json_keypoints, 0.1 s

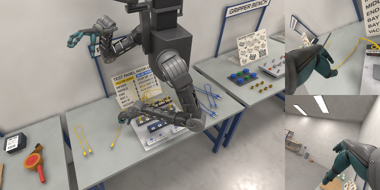R 439 58 736, 47 60 -65, 63 28 72, 96, tips 15 -12 123, 21 106 124, 4 106 125, -13 107 122. L 328 88 154, 10 4 -99, -84 55 -6, 14, tips 15 -26 124, 15 -67 125, 6 -44 74, -10 -40 66. Base. Camera 331 868 1109, -14 -72 -68, -96 27 -9
{"right": {"points": [382.5, -13.9, 814.0, 403.0, 41.3, 694.5, 476.0, 74.2, 778.4], "thumb": [15.0, -12.0, 123.1], "index": [21.1, 105.7, 124.2], "middle": [4.0, 106.2, 125.3], "ring": [-12.5, 106.7, 121.6]}, "left": {"points": [315.9, 83.2, 272.8, 313.7, 97.6, 152.5, 342.4, 78.8, 154.6], "thumb": [15.5, -26.2, 124.1], "index": [15.1, -67.5, 125.1], "middle": [6.1, -43.7, 74.1], "ring": [-10.2, -40.3, 65.8]}, "base": [0.0, 0.0, 0.000]}

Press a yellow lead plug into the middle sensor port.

{"right": {"points": [382.5, -13.8, 814.0, 402.9, 41.5, 694.5, 475.9, 74.4, 778.4]}, "left": {"points": [328.0, 74.9, 260.3, 334.5, 106.5, 143.4, 363.4, 87.8, 145.0], "thumb": [15.7, -26.7, 124.3], "index": [14.9, -67.4, 125.0], "middle": [5.7, -43.9, 73.8], "ring": [-10.2, -40.1, 65.4]}, "base": [0.1, 0.0, 0.000]}
